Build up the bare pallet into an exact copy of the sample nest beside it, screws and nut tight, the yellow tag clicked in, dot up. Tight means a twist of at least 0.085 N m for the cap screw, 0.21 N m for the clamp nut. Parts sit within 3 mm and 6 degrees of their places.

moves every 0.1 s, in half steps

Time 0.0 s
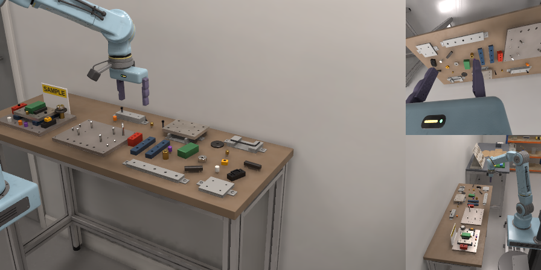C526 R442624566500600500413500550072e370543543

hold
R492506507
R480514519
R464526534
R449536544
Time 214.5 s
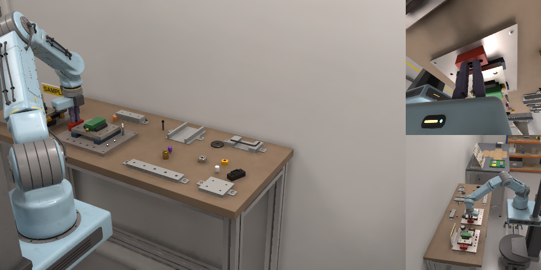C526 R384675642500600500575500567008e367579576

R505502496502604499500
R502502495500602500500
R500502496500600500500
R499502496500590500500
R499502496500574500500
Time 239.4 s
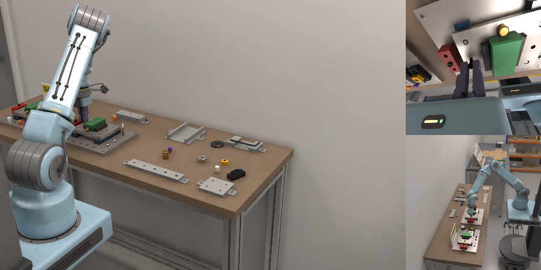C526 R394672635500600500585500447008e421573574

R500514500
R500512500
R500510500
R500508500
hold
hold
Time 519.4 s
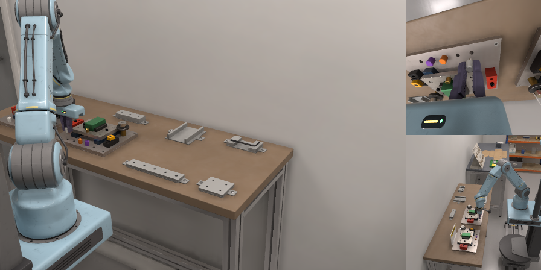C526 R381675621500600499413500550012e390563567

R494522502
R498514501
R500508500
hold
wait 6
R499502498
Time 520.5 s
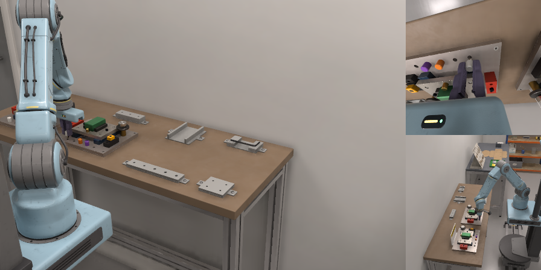C526 R380678621500600500413500550012e389565569

R500502496
R500504496
R501504497
R500506500
R498506501
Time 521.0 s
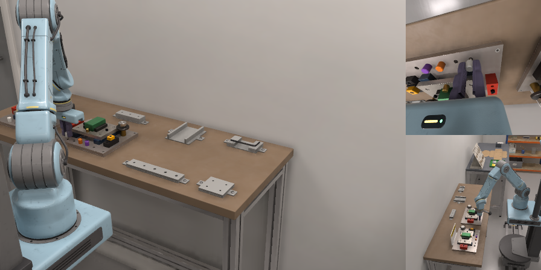C526 R380679621500600500413500550012e389565569

R498506501
R500504500
R500504500
hold
hold
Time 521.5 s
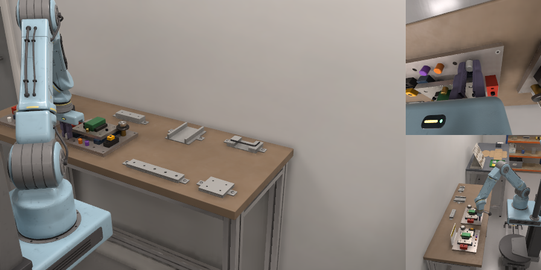C526 R380680621500600500413500550012e389566570

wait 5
R499502498
hold
R499504498
R499506498
R499506498
R499506498
R499506498
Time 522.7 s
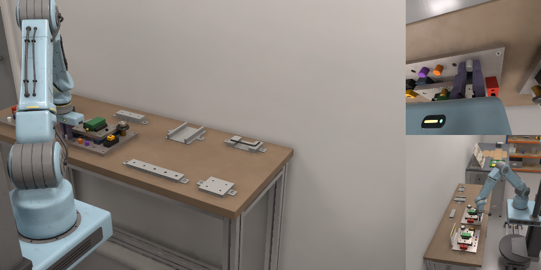C526 R380681621500600500413500550012e389566570

R500506500
hold
R500506500
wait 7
R500502500500500500515
R500500500500500500510
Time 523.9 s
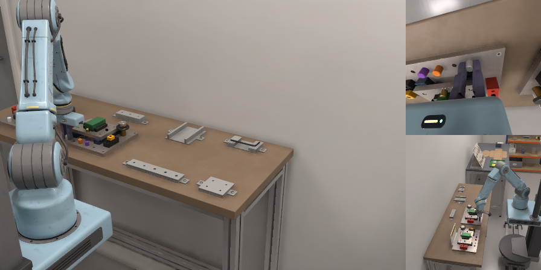C526 R380681621500600500413500550014e389567571

R498500501
hold
hold
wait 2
R500492500
R500484500
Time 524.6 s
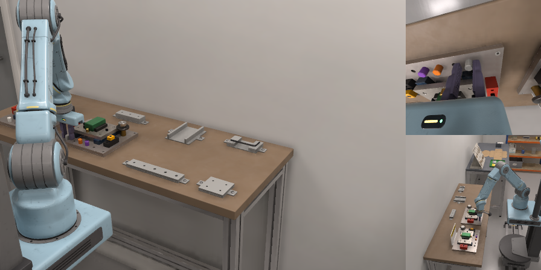C526 R380681621500600500413500550022e389566570

R498474501
R496468501500500500509
R490458502
R484450502500500500519
R475444503
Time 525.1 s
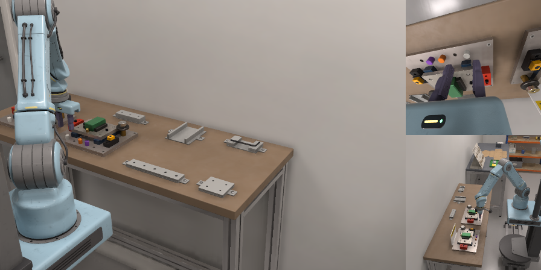C526 R378671621500600500413500550037e388562565

R470444505500500500517
R465446510
R461450509500500500517
R456452509
R456454509500500500511
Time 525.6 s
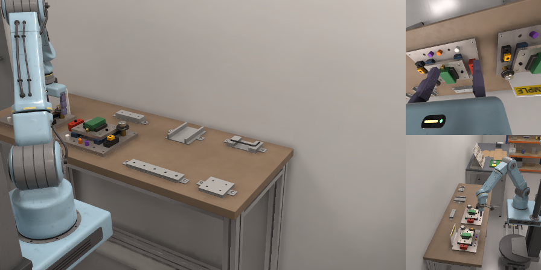C526 R366655623500600500413500550068e385558559

R465462510
R475474508
R486488503
hold
hold
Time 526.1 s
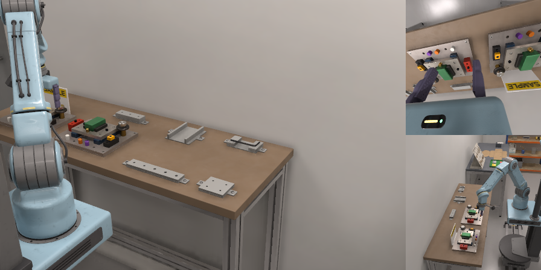C526 R362650624500600500413500550072e383557558

hold
hold
hold
hold
hold
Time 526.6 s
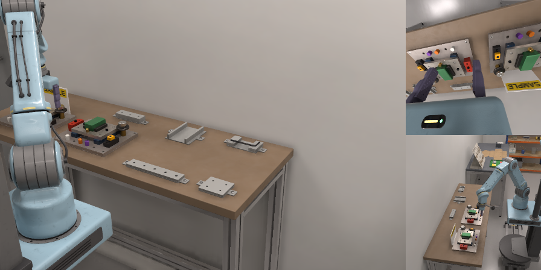C526 R362650624500600500413500550072e383557558

done
